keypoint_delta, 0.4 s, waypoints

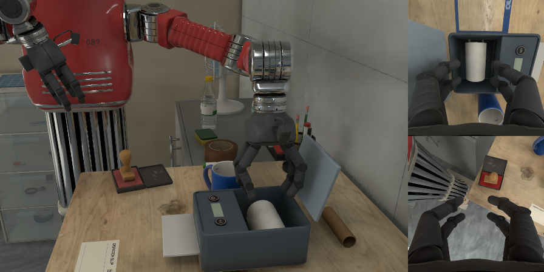R -324 268 888, 28 94 21, 58 0 -82, 44, tips 18 -30 147, 18 30 147, -18 30 146, -18 -31 146. L 123 367 632, 2 98 -18, -99 0 -11, 57, tips 18 37 146, 18 -37 146, -18 -37 147, -18 37 147. Camera 494, 0 38 93, 100 0 0

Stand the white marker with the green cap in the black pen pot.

R500500500497500504503499496t500500500i500501500m500500500r500500500 L491458530514501515473500486t500489500i500512500m500513500r500487500
